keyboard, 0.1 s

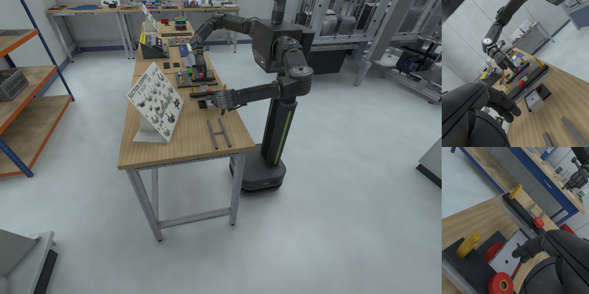R -106 568 1342, 0 100 -1, 34 -1 -94, 77, tips 13 -6 104, 20 82 107, 5 84 105, -8 34 55, -18 33 49. L 11 524 849, -8 94 33, 23 34 -91, 52, tips 13 -7 105, 20 -71 106, 6 -72 105, -9 -34 55, -18 -33 50. Base. Camera 1595, 1 67 74, 100 -2 0

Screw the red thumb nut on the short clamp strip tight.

R> f3 x20 thumb 0 1 0 middle 0 -6 0
